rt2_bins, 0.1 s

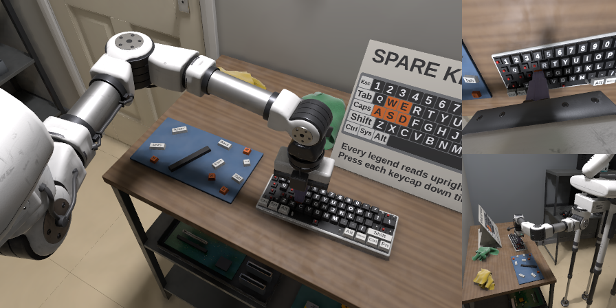R 620 -281 862, 0 -1 -100, 9 -100 1, 0. Base. Camera 131 -406 1571, 56 34 -75, 46 -88 -5

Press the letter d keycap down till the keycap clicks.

0 129 135 135 128 128 123 204 128 128 128
